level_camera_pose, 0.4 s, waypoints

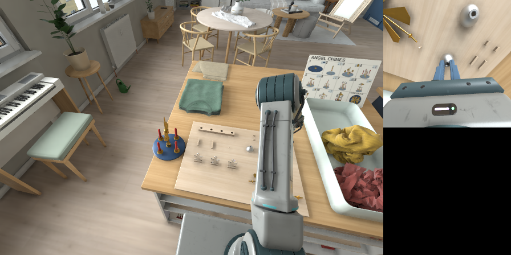R 425 740 514, -1 100 0, -34 0 94, 13. Base. Head 10 48. Camera 783, 0 74 67, 100 0 0
R606685379499600500466500594013 B500500500 E500500

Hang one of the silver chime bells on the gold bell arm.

R605682379499600500465500594000
